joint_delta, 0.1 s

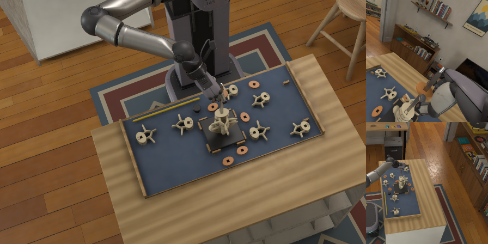R joints 129 70 57 127 79 46 -116, 473 -117 1077, 3 36 -93, 99 9 6, 15, tips 14 21 91, 14 59 92, 5 38 53, -9 37 47. Torso joints 808. Base. Camera 1181 -386 2475, -43 8 -90, 33 94 -7

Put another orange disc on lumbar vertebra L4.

R408488447503332417592485t500516493i504483491m500501500r500500500 B500500500
